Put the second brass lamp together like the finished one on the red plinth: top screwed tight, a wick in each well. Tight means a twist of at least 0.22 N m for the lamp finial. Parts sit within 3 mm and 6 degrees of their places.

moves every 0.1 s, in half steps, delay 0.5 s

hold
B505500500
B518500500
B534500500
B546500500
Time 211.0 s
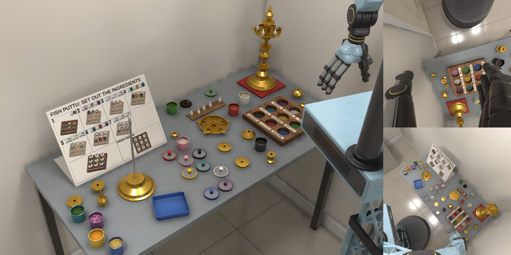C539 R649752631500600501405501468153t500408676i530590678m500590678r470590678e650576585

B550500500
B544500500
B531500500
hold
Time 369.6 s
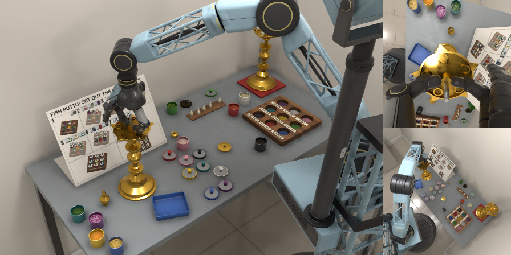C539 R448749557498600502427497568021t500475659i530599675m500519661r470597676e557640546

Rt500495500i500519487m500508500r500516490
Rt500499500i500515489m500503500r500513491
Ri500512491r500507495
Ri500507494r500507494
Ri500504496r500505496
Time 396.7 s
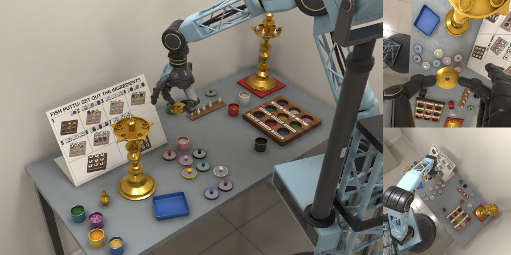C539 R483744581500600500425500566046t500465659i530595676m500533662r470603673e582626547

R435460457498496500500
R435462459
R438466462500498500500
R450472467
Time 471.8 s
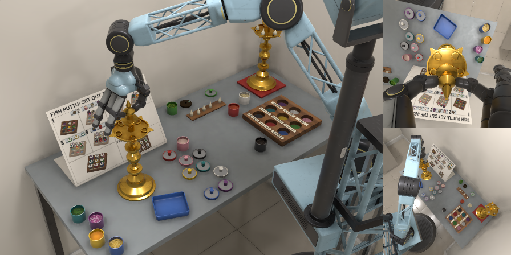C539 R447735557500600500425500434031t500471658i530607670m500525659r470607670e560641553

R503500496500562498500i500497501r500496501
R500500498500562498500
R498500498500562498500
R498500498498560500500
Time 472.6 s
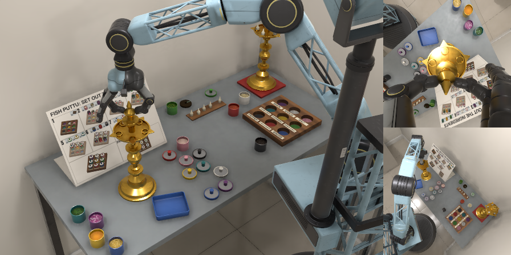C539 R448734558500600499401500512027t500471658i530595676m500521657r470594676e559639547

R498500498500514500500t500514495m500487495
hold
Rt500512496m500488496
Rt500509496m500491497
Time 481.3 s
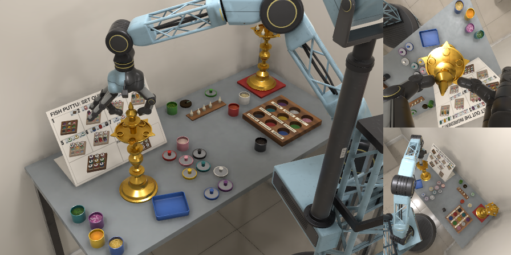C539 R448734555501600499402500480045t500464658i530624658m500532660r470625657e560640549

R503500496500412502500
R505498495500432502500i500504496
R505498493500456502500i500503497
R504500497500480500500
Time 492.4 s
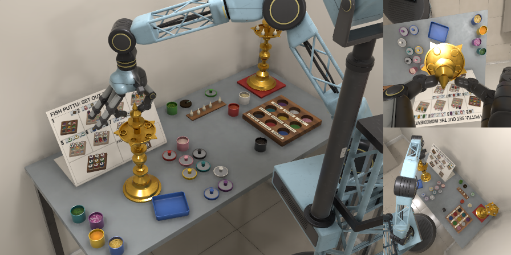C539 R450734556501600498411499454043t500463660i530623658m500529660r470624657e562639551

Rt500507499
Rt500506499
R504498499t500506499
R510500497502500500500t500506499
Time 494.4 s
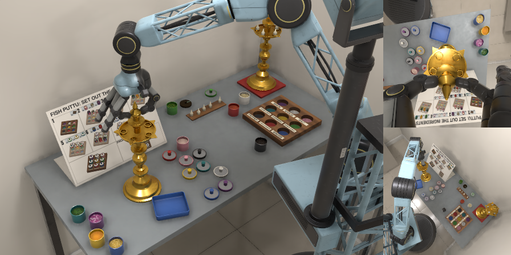C539 R453735555500600500411500454032t500471657i530612667m500526659r470613666e564637549

R500500498500562500500i500494503r500494503
R500500498500562500500i500494503
R500500498500562498500
R499500496500560498500i500495502r500498501
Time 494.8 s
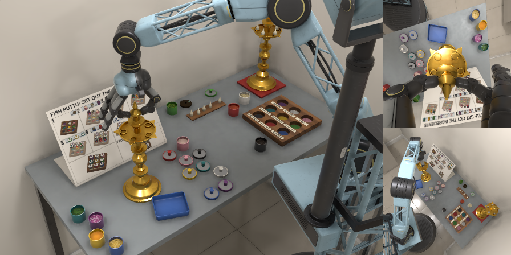C539 R453735555500600500403500476031t500471657i530605671m500525659r470604672e564636547

R499500496500560498500
R498500500500560498500
R498500500500560498500
R498500500500560500500
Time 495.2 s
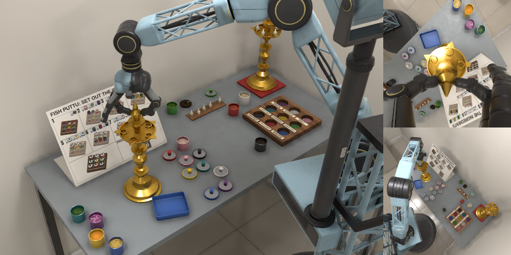C539 R453734555500600500403500523029t500471657i530597675m500523658r470597675e564635544

R498500500500560500500
R498500500500560498500t500515495m500486495r500499500
R496500497499560496500m500486495
R498502500499560496500t500513496
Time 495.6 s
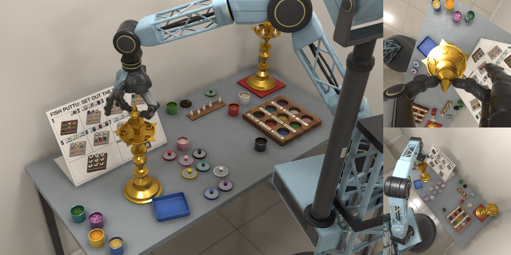C539 R454734555500600500421500561024t500472657i530594676m500518656r470596676e563635540

R498502502498560498500t500510497m500491497r500499500
R498502502498560498500t500506499i500499501m500498501
R498502502498560498500t500500501m500505504
R498502502499558496500t500497502i500499500m500508505
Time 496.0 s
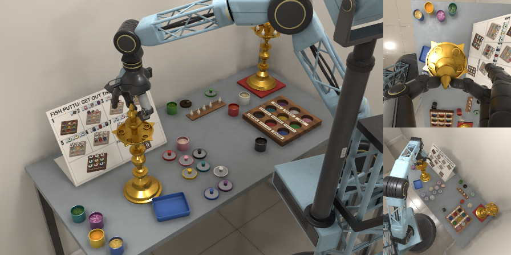C539 R454734555501600499453502588009t500479655i530594676m500511654r470595676e563634538

R500502502499558496500t500495503i500502499m500509504r500503499
R497502504498558498500t500495504i500525485m500508504r500525485
R500500500500500500500t500493504i500524486m500507502r500524486
Rt500493504
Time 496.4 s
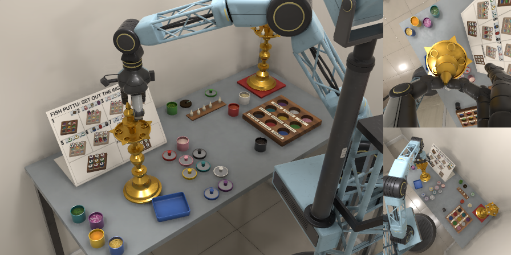C539 R454734555501600497493503600002t500484654i530594677m500509655r470594677e562634535

Rt500493503i500513490r500512491
Rt500495503r500508493
Rr500506495
R496504501
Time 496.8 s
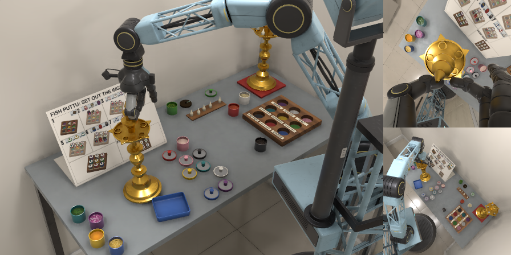C539 R455734555500600496516504599015t500480656i530612667m500518660r470612667e563634533

hold
R500500500500500500500
Rt500499501
Rt500500501
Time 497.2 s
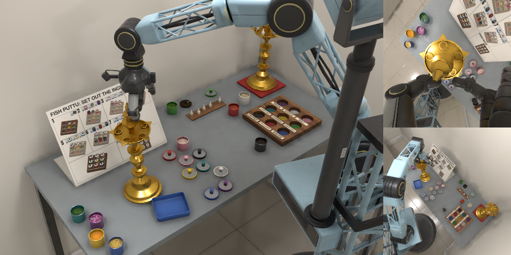C539 R455734555501600496509504600022t500476658i530624658m500521660r470624658e563634534

hold
R496502499t500501500
Rt500501500
Rt500499500m500502501
R494504501t500495500m500506501
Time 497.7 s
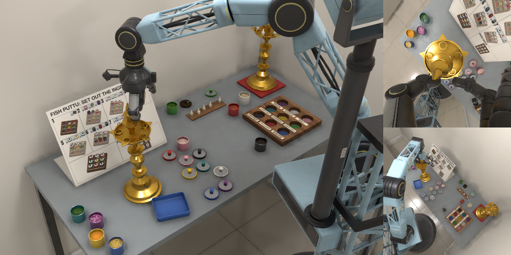C539 R455733555500600496509504600023t500475659i530624657m500521660r470625657e563633534

R494504501500500498500t500490499m500509500
R494504501t500485501m500510500
Rt500486502
R496502499t500488502
Rt500494500
Rt500499499
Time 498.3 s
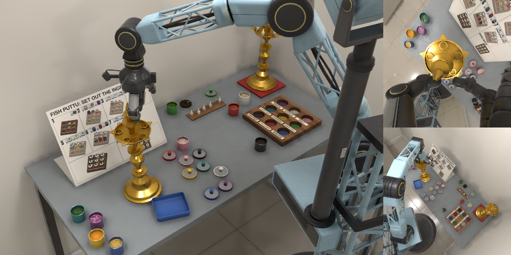C539 R455734555501600496509504600030t500473658i530624657m500525660r470625657e563634534

Rt500505499
Rt500506499
Rt500507499
R502500502500496500500t500506499
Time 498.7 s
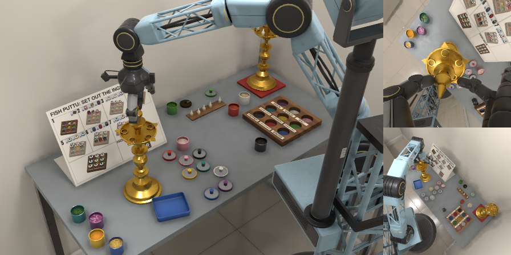C539 R454734555501600496509504600050t500459660i530624657m500532660r470625657e562634534

R502500502500464502500t500506499
R502500502502428502500t500506498
R502500500502406502500t500506498
R500500500502402502500
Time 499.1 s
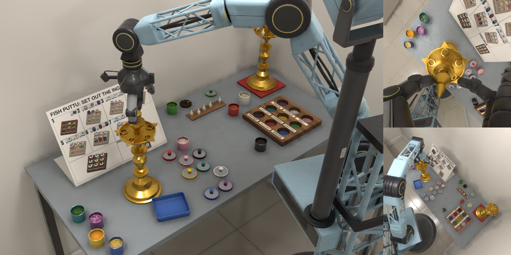C539 R454734555501600496509504600048t500462659i530624657m500532660r470625657e562634534

R500500500500402502500
R500500500499404504500t500503499
R500500498499404504500
R501498496499406504500t500501500
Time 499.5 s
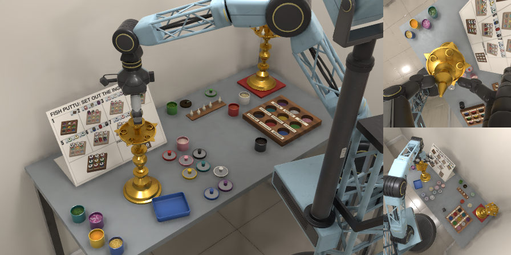C539 R454734555502600498468503595045t500465658i530624657m500532660r470625657e562634536

R500498498500408502500t500498501
R500500498500408502500t500497501
R500500498500406502500
R501500496498412502500
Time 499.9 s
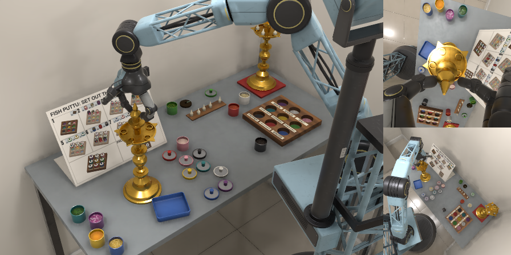C539 R454734555501600500411501545041t500468657i530624657m500532660r470625657e564635541

R501500494498430502500
R499500492500452502500
R501498494500476500500
hold
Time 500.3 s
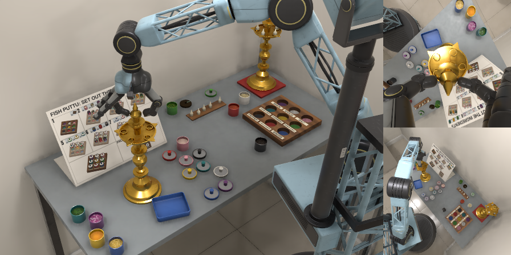C539 R454734554500600500402500480043t500466658i530624657m500532660r470625657e565635546

R500500500
hold
hold
hold
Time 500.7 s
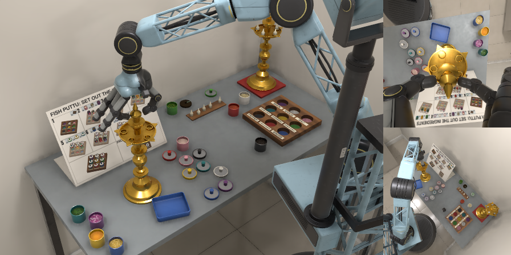C539 R454734553500600500412500452044t500466658i530624657m500532660r470625657e565636548

R500502500
R496504499t500502500m500499500
Rt500505500m500496500
Rt500508500m500492500
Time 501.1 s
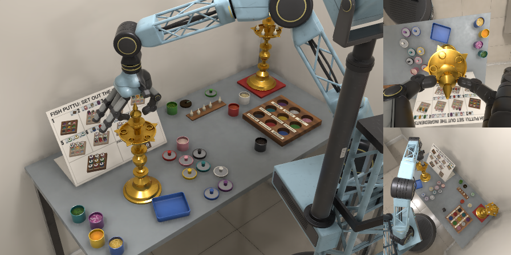C539 R454734553500600500412500452044t500466658i530624657m500532660r470625657e565636548

Rt500505500m500490500
Rt500500499m500498499r500499501
Rt500504497i500497502m500493495r500496503
Rt500509495i500494505m500486491r500493506
Rt500512494i500493506m500482490r500493506
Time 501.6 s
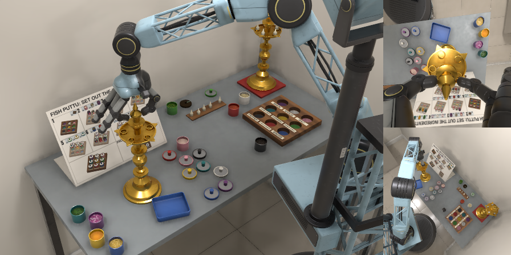C539 R453735553501600500412500452037t500469658i530624657m500529660r470625657e564636549

R500498500t500511495i500492506r500492506
Rt500514495i500492506m500481491r500492506
Ri500492506r500492506
R500498500500514500500i500492505r500492505
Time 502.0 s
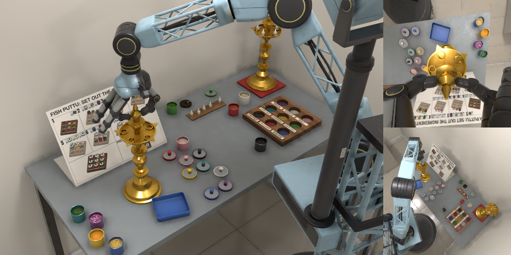C539 R453735553500600500412500452033t500470657i530621660m500526659r470621660e564636549

R500498500500536500500i500492505r500492505
R500498500502554500500i500492505r500494504
R500498498502560500500i500492504r500493504
R501500496500562500500
